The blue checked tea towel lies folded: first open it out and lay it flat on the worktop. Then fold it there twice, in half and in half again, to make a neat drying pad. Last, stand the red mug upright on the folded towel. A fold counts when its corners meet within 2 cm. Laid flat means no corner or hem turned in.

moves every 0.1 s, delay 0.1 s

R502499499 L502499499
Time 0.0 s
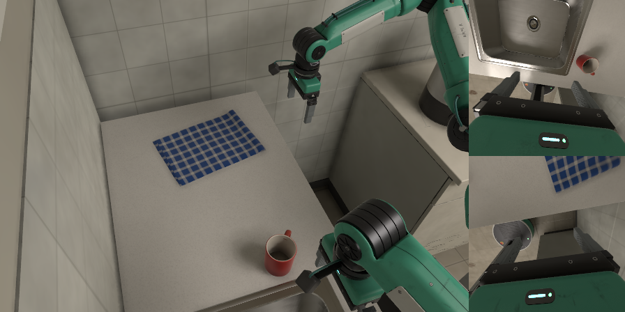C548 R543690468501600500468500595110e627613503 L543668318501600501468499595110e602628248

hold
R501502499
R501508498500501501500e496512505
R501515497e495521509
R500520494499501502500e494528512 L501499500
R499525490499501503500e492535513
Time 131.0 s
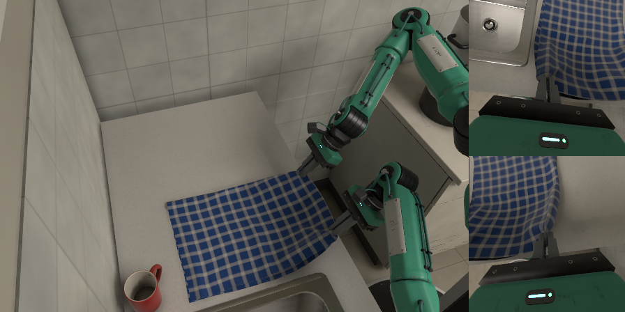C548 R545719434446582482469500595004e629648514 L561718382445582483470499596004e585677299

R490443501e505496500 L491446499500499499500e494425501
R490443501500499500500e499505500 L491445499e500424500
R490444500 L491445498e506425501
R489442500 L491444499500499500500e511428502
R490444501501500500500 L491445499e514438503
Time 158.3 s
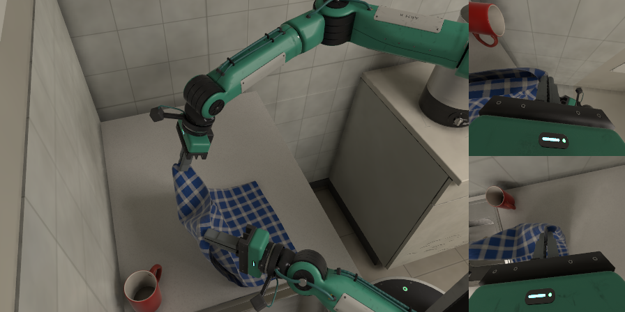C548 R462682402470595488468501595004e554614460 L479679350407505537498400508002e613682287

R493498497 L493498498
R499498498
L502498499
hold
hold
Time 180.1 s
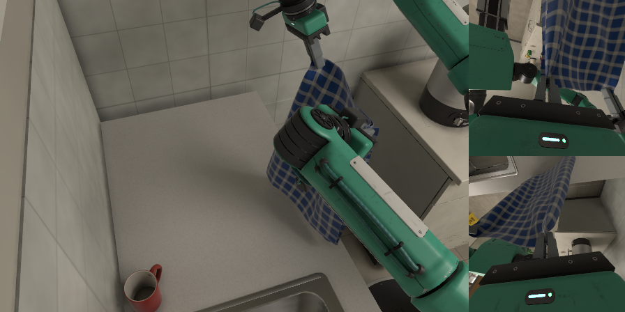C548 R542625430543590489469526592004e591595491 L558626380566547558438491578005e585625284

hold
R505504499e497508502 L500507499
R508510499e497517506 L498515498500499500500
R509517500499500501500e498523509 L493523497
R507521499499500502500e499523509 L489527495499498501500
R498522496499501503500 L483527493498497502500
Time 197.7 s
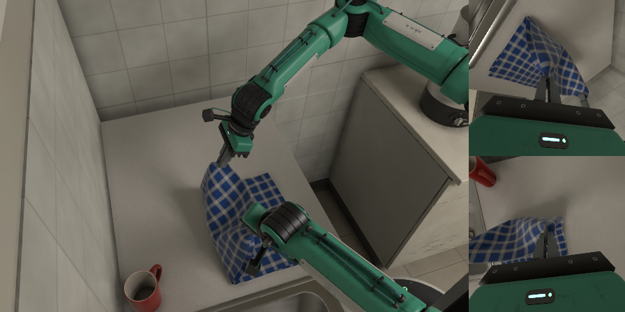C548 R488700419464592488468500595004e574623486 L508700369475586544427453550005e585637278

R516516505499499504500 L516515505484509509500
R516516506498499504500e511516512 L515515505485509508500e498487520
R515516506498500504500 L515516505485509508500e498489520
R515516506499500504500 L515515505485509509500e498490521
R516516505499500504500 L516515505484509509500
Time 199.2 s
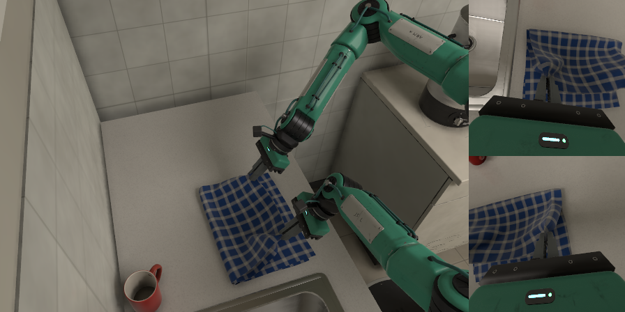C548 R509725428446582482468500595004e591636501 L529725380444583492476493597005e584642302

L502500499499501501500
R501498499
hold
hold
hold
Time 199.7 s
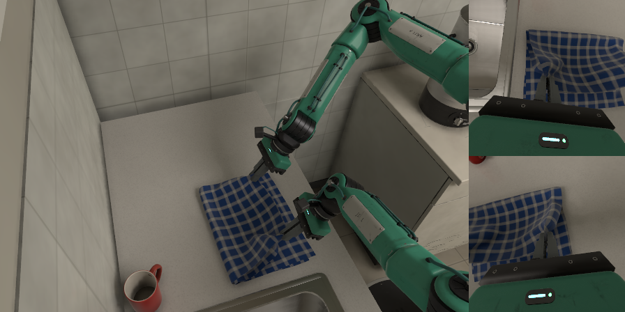C548 R509725428446582482468500595004e591635501 L529726380443582491477495597005e584645302

L502498500
hold
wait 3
R505497501 L504496500
R508495502 L508494501e500506499
R512492502 L511492502e501512495
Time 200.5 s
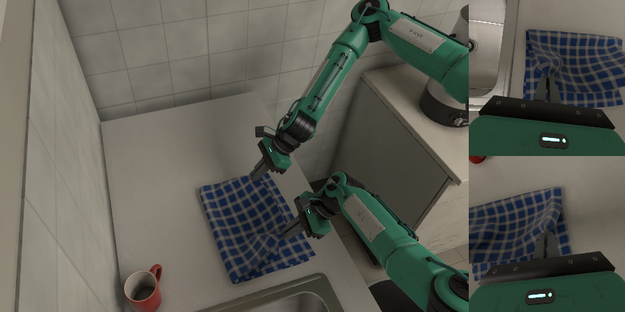C548 R510725429445582482468500595004e593636502 L530725380443582491477495597005e584645302

R515491502 L514493502
R517494503 L514496502
R517502503 L516503503
R515511503 L515511502
R512518501 L513517502e503519503
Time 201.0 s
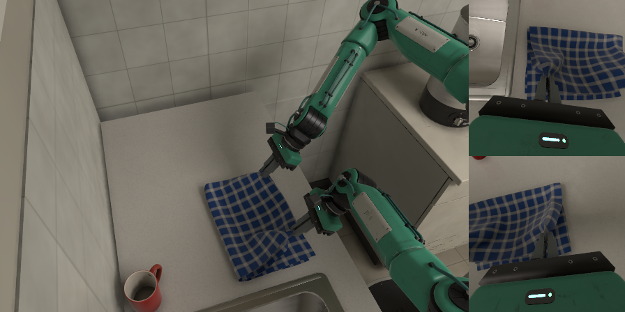C548 R518725431445582482468500595004e599636505 L537725382443582491477495597005e585649301

R511522500 L511520501e505527501
R510521500 L511521501e506527501
R509517500 L510517500e504517502
R508512500 L508512501
R505506500 L505506501
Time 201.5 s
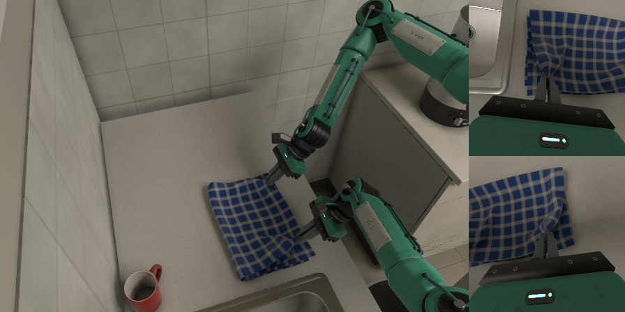C548 R522735431445582482468500595004e597638504 L542735383443582491477495597005e587659301

hold
L502499499
hold
hold
hold
L501499499
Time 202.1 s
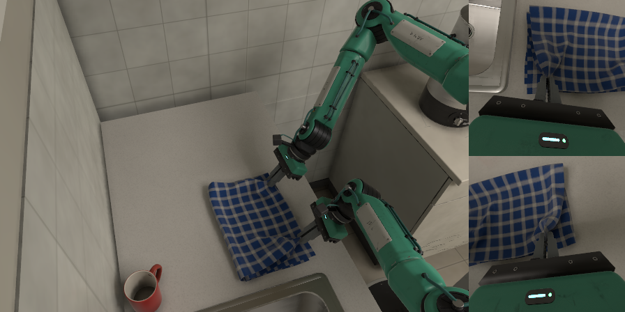C548 R522735431445582482468500595004e597638504 L542736383443582491477495597005e587659302

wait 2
R502502500 L502503499
R502506501 L503506499e504513499
R502509502 L503509500e505517500
R502510503 L502509502e505517504
R501509505 L501508506499500500500
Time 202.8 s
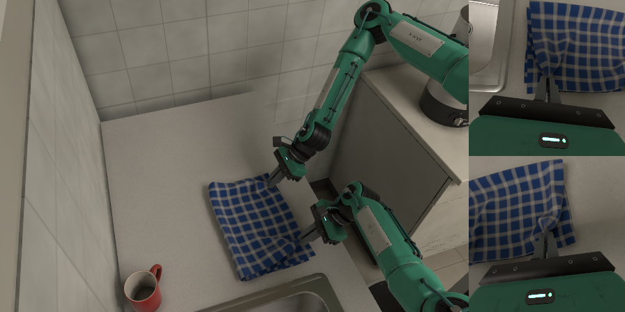C548 R522739432445582482468500595004e596639503 L542739383443582491477495597005e588664301

R500507506 L500506508499499500500
R500504505 L500504507499499500500e504508512
R500503504 L500503505e504509508
Le503508505
hold
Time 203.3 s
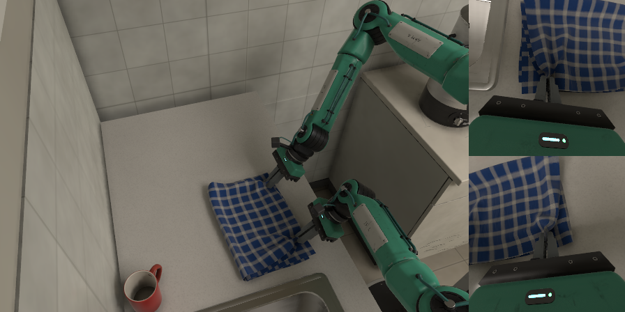C548 R522742435445582482468500595004e595639503 L542742386444582489476497597005e590668305

hold
hold
L501500499
L502501498
L502501496
L502500494500500500510
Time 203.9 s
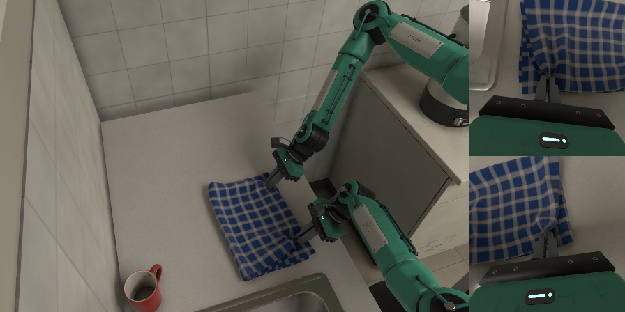C548 R522742435445582482468500595004e595639503 L542742386443582489476496597005e590669305

L502500493500500500504
L502500493500500500508
L502500494
L503500495500500500508
L503500495
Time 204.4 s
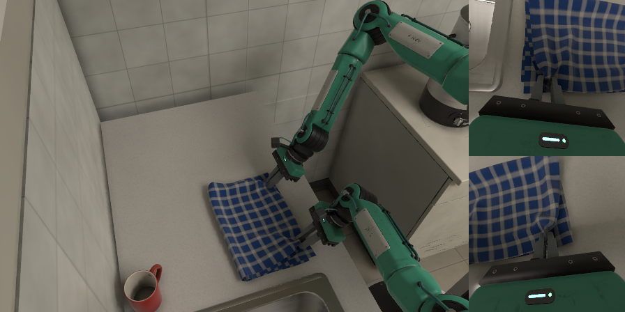C548 R522742435445582482468500595004e595639503 L543742383443582489476496597023e590669302

L502500494500500499508
L502500494
L502500494500499500508
L502500494
L502500494499500500508
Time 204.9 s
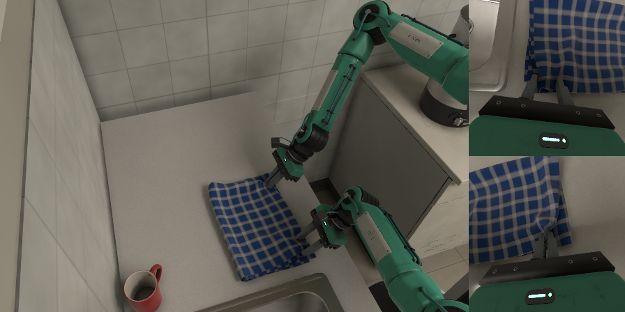C548 R522742435445582482468500595004e595639503 L543742381443582489476496597039e590669300

L502500494
L502500494500500500500
hold
hold
hold
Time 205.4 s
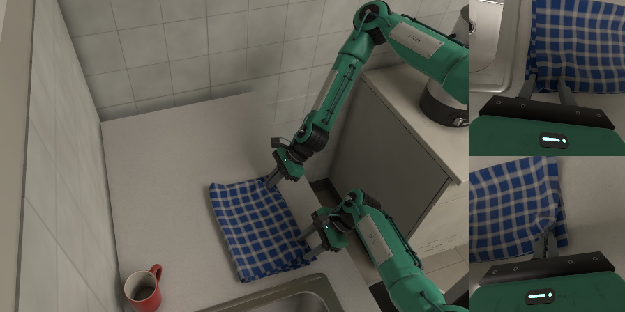C548 R522742435445582482468500595004e595639503 L544742379444582489476496597047e590669298

hold
R501497499 L502499499
R501490499 L505490498
R500480498 L509480498500500501503e496488497
R497466495500502500500 L511470495499502503500
R494456490500504500500 L513467492499503505504
R493452487501505500500 L512468489499504506500
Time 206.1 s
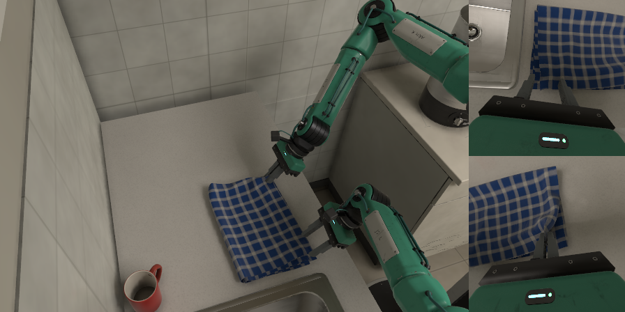C548 R521732434445582483470500595004e598638505 L547733378441580489478497597054e589665296

R492453486501505501500 L511470488498505507504e495481487
R492453486500505501500 L510472487498505508500e495479488
R492453485500506500500 L510473488498505509504
R492453485500506500500 L510473488498505509500
R492453485500506500500 L510473487498505508504
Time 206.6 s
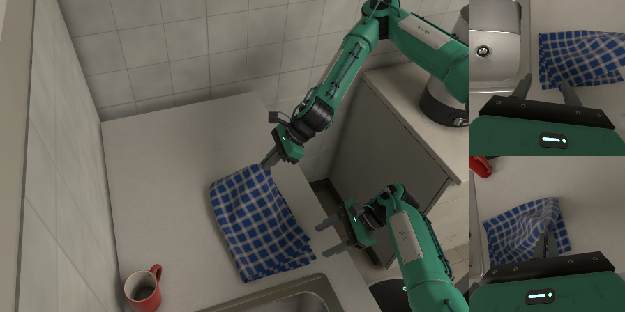C548 R516708426444582488479500598004e599635505 L552719372430571493487497599062e586655288

R492453485500506501500 L510473487498505508500
R492453484501506501500 L510473488498505508504e498479489
R492453484501506500500 L508474489498505508500
R493453484500507500500e479483486 L506474489499504508500
R493454483500508500500e478483486 L504474491499504508500
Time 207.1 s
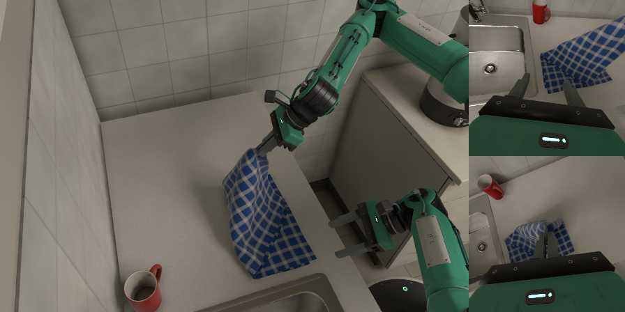C548 R511684418443582494489500599004e592631501 L556705366420560498497499600070e586646281

R493453482500508500500e476482482 L502475492500504508500
R494455482500508499500e475481479 L499475494500504507500
R494454481500509499500 L497476495500503507503
R495454481500509499500 L497475495501503507500
R495454481500509499500 L497476495501503507500
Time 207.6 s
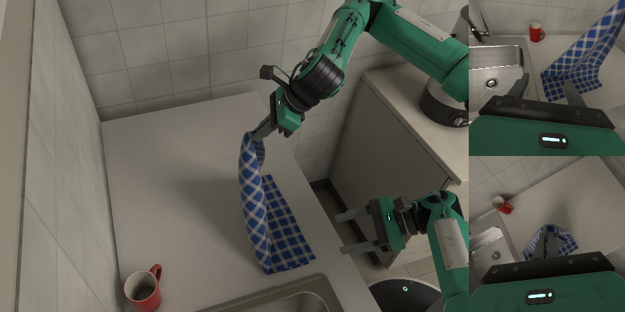C548 R508660409444583502504500600004e580622492 L556692363413548503503500600073e586637276

R495454481500509499500 L497476495501503507500
R495454481500509499500e481473472 L497476495501503507500e501483491
R495454481500509499500e483472472 L497476495501503507500
R495454481500510499500e484473471 L497475495500504507504
R495454481500510499500e485473469 L498475495500504507500
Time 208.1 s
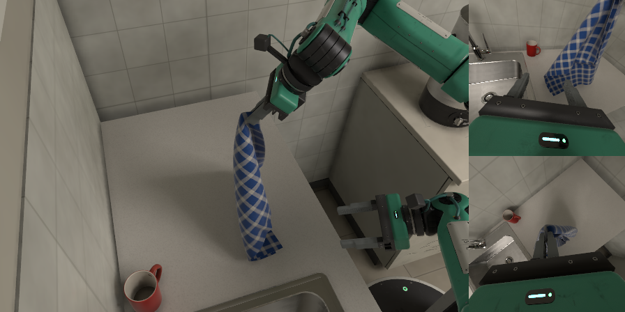C548 R504635399448585511522500598004e569606475 L553679360407536510510499599077e588627270

R495454481500509499500 L497475495501503507500
R495454481500509499500 L497476495501503507500
R495455481500509500500 L497476495501503507500
R495454480500509500500 L497476495501503507500e506486489
R495455481500509500500e498469465 L497477496501503507503e506486490
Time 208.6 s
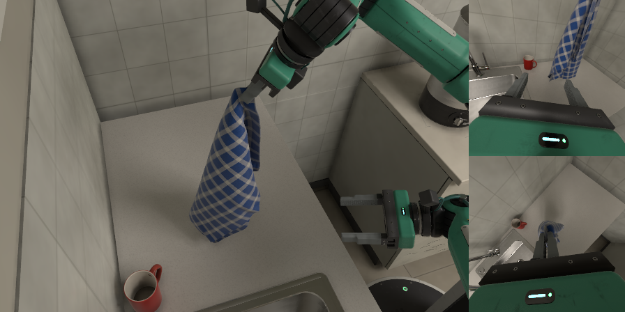C548 R500612389452586519537500593004e563593458 L551666358404524516516499599077e590620264

R497462485500507499500e504466470 L498479496500503506500e505489490
R499470489500505500500e506471477 L500484497500502505500e504493492
R500484494500503500500e503485486 L501492498e502496495
hold
L500499500
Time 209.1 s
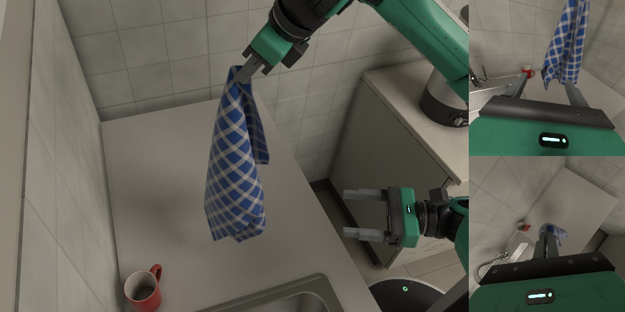C548 R498600384455587523544500590004e565581449 L550660357403518518519500598080e592616262

hold
L502499499
R503498498
hold
hold
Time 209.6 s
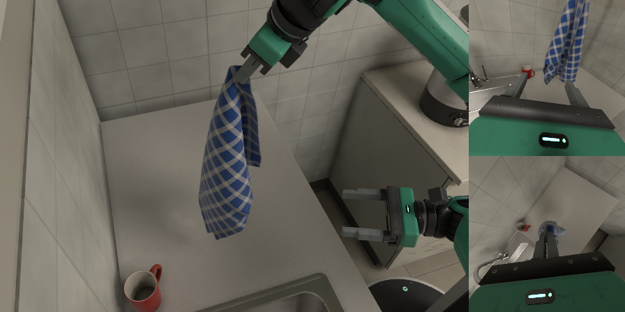C548 R498600384455587522544500590004e565581449 L550660357403518518519500598080e592617262

hold
hold
hold
hold
hold
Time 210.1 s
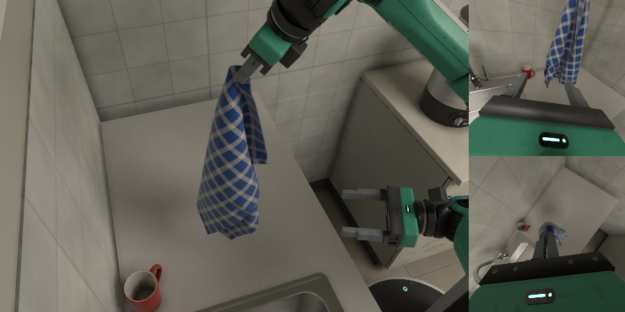C548 R498600384455587522544500590004e565581449 L550660357403518518519500598080e592617262

hold
hold
hold
hold
hold
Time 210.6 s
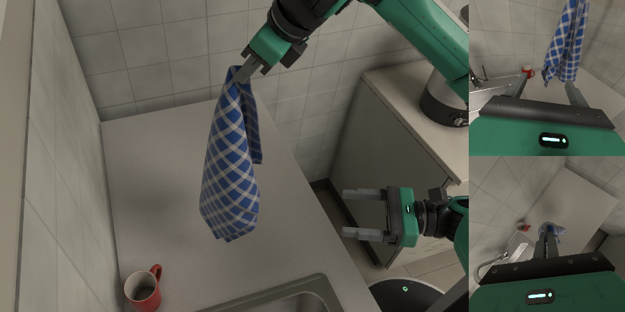C548 R498600384455587522544500590004e565581449 L550660357403518518519500598080e592617262

hold
hold
hold
hold
hold
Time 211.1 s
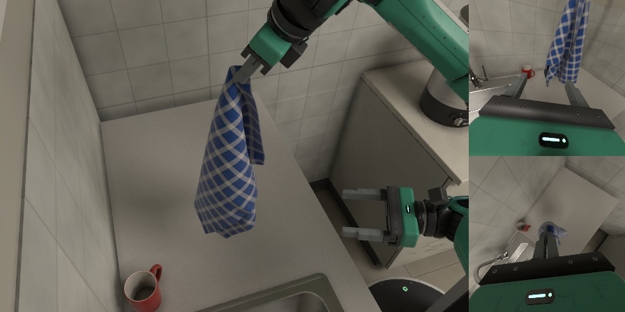C548 R498600384455587522544500590004e565581449 L550660357403518518519500598080e592617262

hold
hold
hold
hold
hold
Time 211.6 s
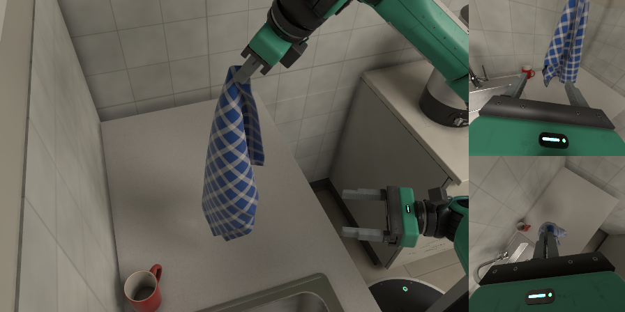C548 R498600384455587522544500590004e565581449 L550660357403518518519500598080e592617262

hold
hold
hold
hold
hold
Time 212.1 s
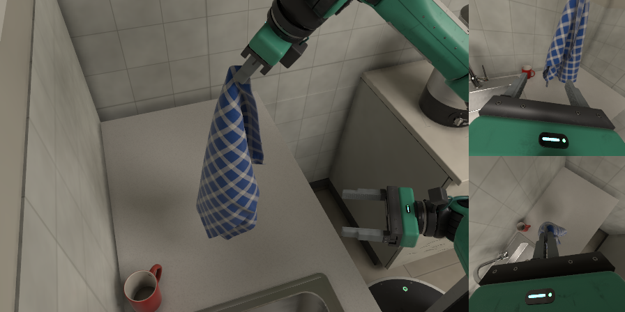C548 R498600384455587522544500590004e565581449 L550660357403518518519500598080e592617262

hold
hold
hold
hold
hold
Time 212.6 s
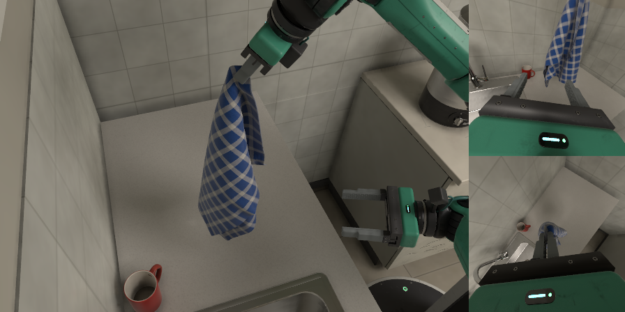C548 R498600384455587522544500590004e565581449 L550660357403518518519500598080e592617262

hold
hold
hold
hold
hold
hold
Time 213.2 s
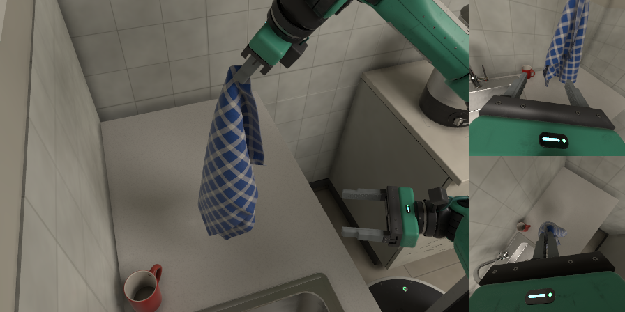C548 R498600384455587522544500590004e565581449 L550660357403518518519500598080e592617262

hold
hold
hold
hold
L493500508501500504495
L484502519502499508486e491512521
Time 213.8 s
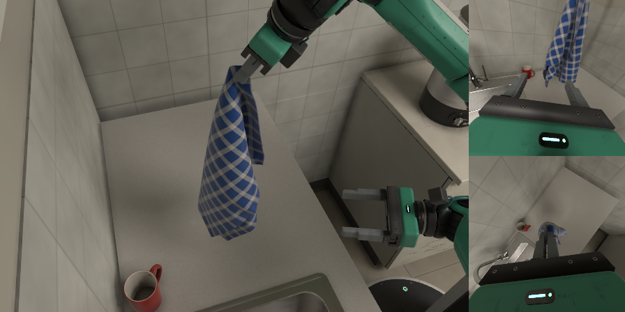C548 R498600384455587522544500590004e565581449 L549660358403516518518500598075e591617263

L474504530502498512500e487517536
L468504537502498515492e486520544
L465503540503498516500e488522547
L466503539503497516494e491522548
Re499500498 L468502534502498513500e494521542
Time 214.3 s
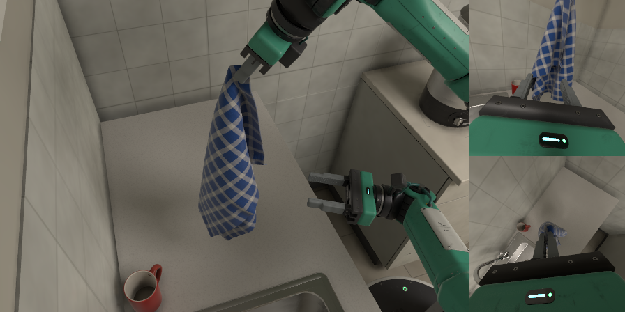C548 R498600384455587522544500590004e565582448 L531663376401491513513500599052e585628286

Re498496498 L472498529502499509500e497521531
L479497521e498519519
Re498502498 L486499515e500518510
L492498507e500511504
L498498501500500500497
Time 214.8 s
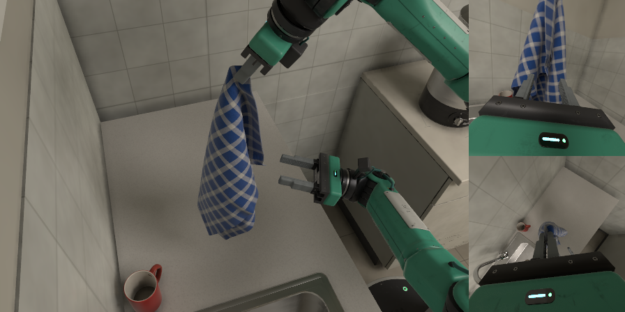C548 R498600384455587522544500590004e565581449 L520663387402483512512500599052e584636295

hold
hold
hold
hold
hold
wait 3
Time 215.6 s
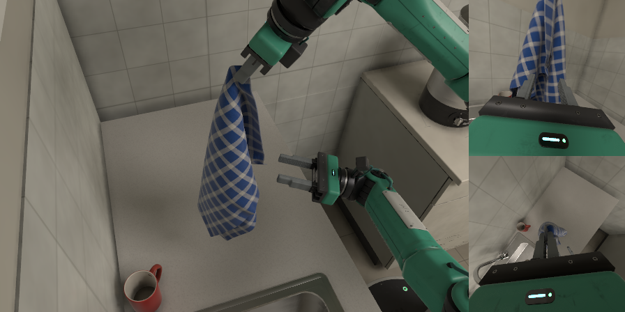C548 R498600384455587522544500590004e565581449 L520662386402483512512500599049e584636295

hold
hold
L497496501500500501497
L491492502500500501493
L485490503
L481490503500500500496
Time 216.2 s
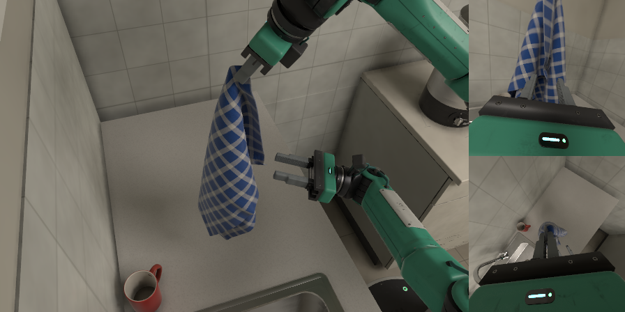C548 R498600384455587522544500590004e565581449 L517661387402482512512500599042e584636296

L479492503e500496507
L480493503
L484494502
L488496501
L494497500
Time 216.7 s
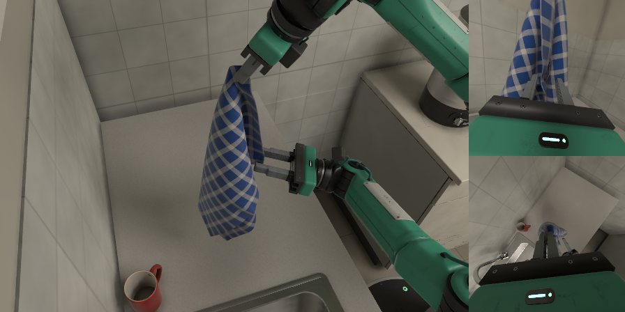C548 R498600384455587522544500590004e565581449 L505658389402482511512500599038e584635299

L500498499500501500497
hold
L502498499500500500483
hold
hold
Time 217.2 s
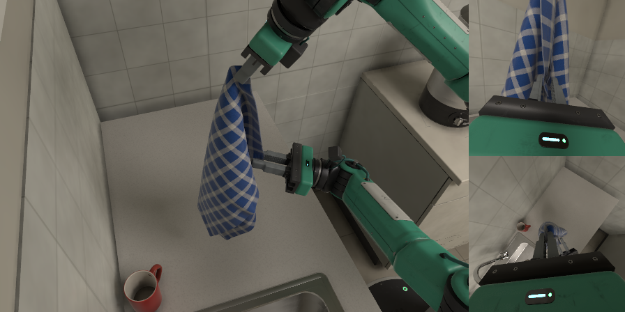C548 R498600384455587522544500590004e565581449 L505657389402483512512500599018e584635299

hold
L502499499500500500482
hold
hold
hold
hold
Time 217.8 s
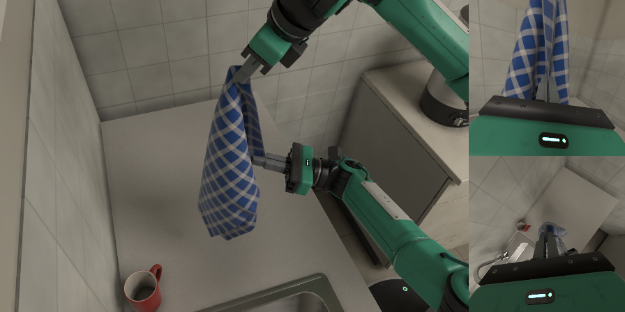C548 R498600384455587522544500590004e565581449 L505657389402483512512500599002e584634299

hold
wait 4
R503499502499498498500 L509497498499502497500
R503499506498496495500 L516495496498505493500
R504499511497493492500 L523492493497508488500e501478473
R505499513497491490500 L529491491497509485500e503472469
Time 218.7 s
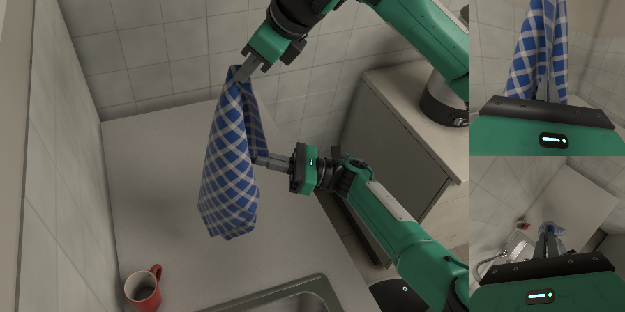C548 R498600386459589519540499592004e566583451 L509656388402490517517501599002e584630292

R505499515496490489500 L531489491496510484500e505471467
R506500515496490489500 L531490492496511485500e507472468
R506501515497491490500e503503509 L527489492495512486500
R508502515497491490500e507499510 L525489492494513486500
R510500516497491490500e506500510 L522487492494513487500
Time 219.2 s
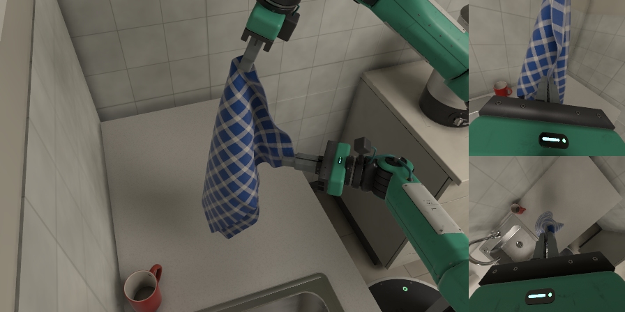C548 R500601394474596507523500597004e568585458 L523651384408517535536501593002e588613276

R511501517497491491500e505502511 L521488492493513487500
R511502517497492491500e506501510 L520487492493514488500
R511502517497492491500e505501509 L519487492493514488500
R512503517497492491500e505502509 L518488492492514488500
R514505517498492491500e506502510 L518487492491513488500
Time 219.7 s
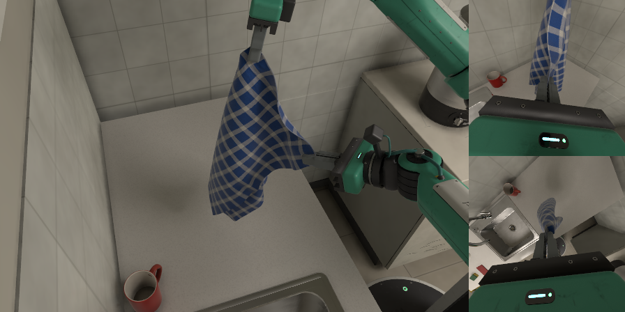C548 R505602402489599499510503599004e571585463 L533646381423538551556502583002e596598267

R515507516498492491500e505504511 L517488492491512489500
R516507516497492492500e505505512 L515488492490511490500
R515508514497493493500e506504510 L512489492491509491500e533448524
R514507513498494494500e506503509 L510489495492507492500e521471514
R513506510499495494500e503504507 L510491496493507493500e502500495
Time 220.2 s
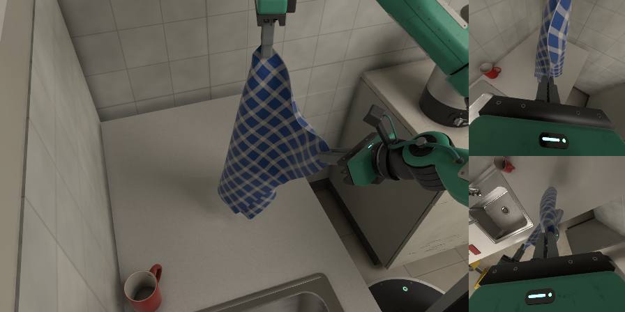C548 R512607412505600492496508600004e575587471 L541639378445560558574502568002e614567273

R513508510498494493500e502508509 L512492494492508492500
R516511512498493492500 L514491493490510491500
R521514515497492491500 L515490494488512490500
R527516516497491490500e508513517 L516489496487512490500
R530518516497491490500e512509517 L515490497486511491500
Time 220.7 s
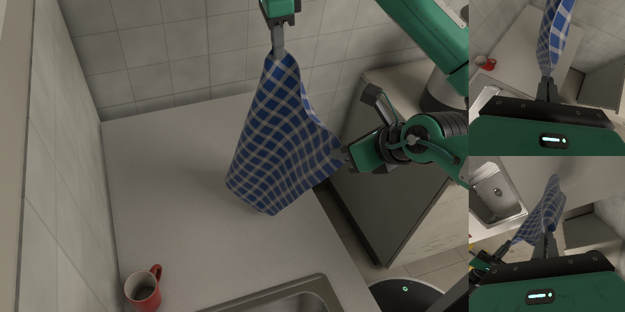C548 R520613418519598490485513598004e578593479 L546634375465577553584501555002e609576266

R534519514497491491500e513508517 L514491497485510492500
R534521511497491491500e514509517 L513492495485510493500
R534521510497491490500e514508516 L511491494485510493500
R530519508497492491500e513507514 L510492494486509493500
R525515507497494493500e510506511 L508494496489507495500
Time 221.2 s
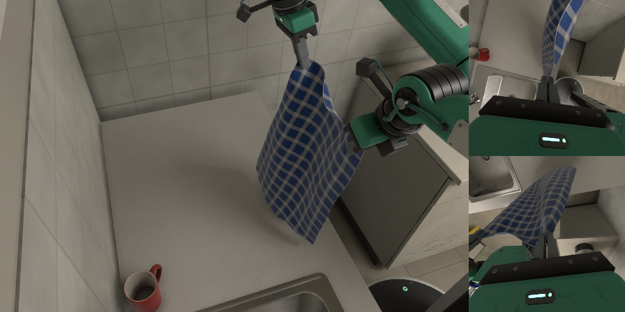C548 R536624426537592489472522593004e586598489 L552630373485592535593501538002e606576274

R517510505498496495500e506503506 L506496497493504497500
L504497498497502499500
hold
R502498498 L502499498500500500500
hold
